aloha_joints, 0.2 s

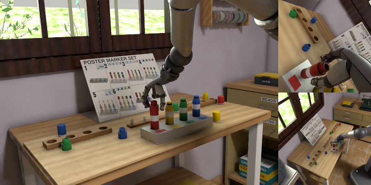R joints 122 -17 -42 128 144 -36 -103, 407 -356 125, 2 -1 -100, 76 -65 2, 48, tips 12 9 105, 20 70 106, 5 69 105, -8 34 54. Torso joints 832. Base. Camera 444 533 365, 2 -98 -21, -100 -1 -4
[2.126, -0.294, -0.737, 2.239, 2.522, -0.624, -1.805, 0.60, 0.012, 0.009, 0.105, 0.020, 0.070, 0.106, 0.005, 0.069, 0.105, -0.008, 0.034, 0.054, 0.832, 0.000, 0.000, 0.000]

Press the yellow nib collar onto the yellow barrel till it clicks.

[2.126, -0.294, -0.737, 2.239, 2.522, -0.625, -1.805, 0.60, 0.012, 0.008, 0.105, 0.020, 0.070, 0.106, 0.005, 0.069, 0.105, -0.008, 0.034, 0.055, 0.832, 0.000, 0.000, 0.000]
